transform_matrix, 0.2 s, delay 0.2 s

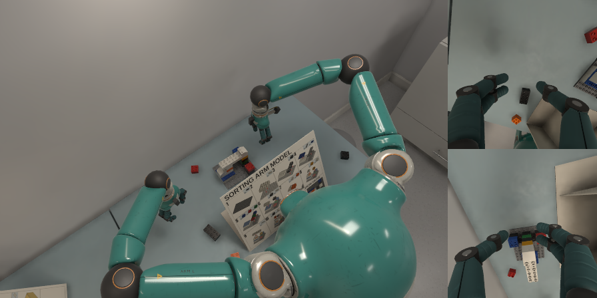R 483 -122 960, 0 0 -100, -99 17 0, 46, tips 0 -32 145, 12 31 146, -12 31 146. L 433 315 953, 0 0 -100, 34 -94 0, 46, tips 0 32 146, 12 -31 147, -12 -31 147. Base. Camera 4 304 1932, 46 -24 -86, -59 -80 -9
right matrix: -0.166 -0.986 -0.001 0.483 -0.986 0.166 0.003 -0.122 -0.003 0.001 -1.000 0.960; gripper: 0.046; thumb: 0.000 -0.032 0.145; index: 0.012 0.031 0.146; middle: -0.012 0.031 0.146
left matrix: 0.942 0.336 0.001 0.433 0.336 -0.942 -0.004 0.315 0.000 0.004 -1.000 0.953; gripper: 0.046; thumb: 0.000 0.032 0.146; index: 0.012 -0.031 0.147; middle: -0.012 -0.031 0.147
base: 0.000 0.000 0.000

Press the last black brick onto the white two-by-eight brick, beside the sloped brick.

right matrix: -0.274 -0.962 0.003 0.471 -0.962 0.274 0.001 -0.200 -0.002 -0.003 -1.000 0.941
left gripper: 0.045; index: 0.012 -0.030 0.147
